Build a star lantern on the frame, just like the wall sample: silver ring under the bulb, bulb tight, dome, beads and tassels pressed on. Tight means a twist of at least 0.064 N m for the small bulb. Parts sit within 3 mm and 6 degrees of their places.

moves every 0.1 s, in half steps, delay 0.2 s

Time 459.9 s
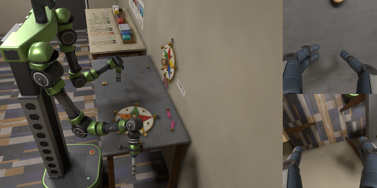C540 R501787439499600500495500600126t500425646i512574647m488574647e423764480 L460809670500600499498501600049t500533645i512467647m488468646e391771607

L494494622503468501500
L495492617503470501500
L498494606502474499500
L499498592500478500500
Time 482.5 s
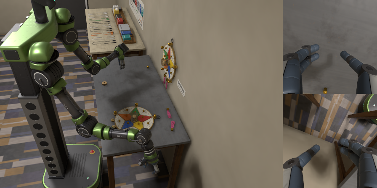C540 R525804433499600500433500575046t500468646i512531646m488531647e433758473 L460809713499600500461500592049t500533645i512467647m488468646e410761633

R503498431499506498500
R501498451499504498500
R501496462499504498500
R500496472
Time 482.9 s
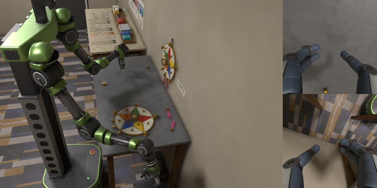C540 R526804418499600500437500577046t500468646i512531646m488531647e437754467 L460809713499600500461500592049t500533645i512467647m488468646e410761633

R500496477
hold
hold
R499498498
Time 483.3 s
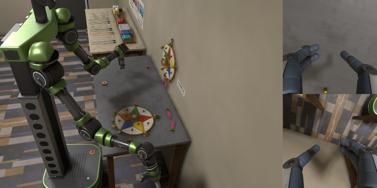C540 R526804413500600500438500578046t500468646i512531646m488531647e438753465 L460809713499600500461500592049t500533645i512467647m488468646e410761633

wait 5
R498498501
hold
hold
B502502499
B510507497
B521515494
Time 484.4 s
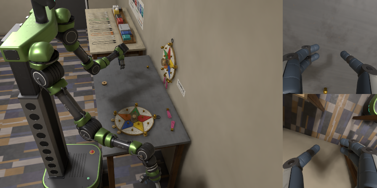C540 R527804413500600500438500578046t500468646i512531646m488531647e438753465 L460809713499600500461500592049t500533645i512467647m488468646e410761633

B531523492
B540530489
B547535487
B551538486
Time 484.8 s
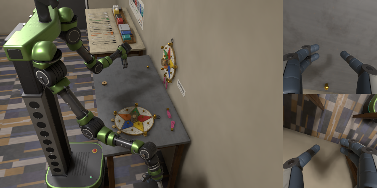C540 R533804417500600500439500579046t500468646i512531646m488531647e448753473 L472808718500600501463499593049t500533645i512467647m488468646e424761641

B552538485
B551537485
B547534487
B541530489
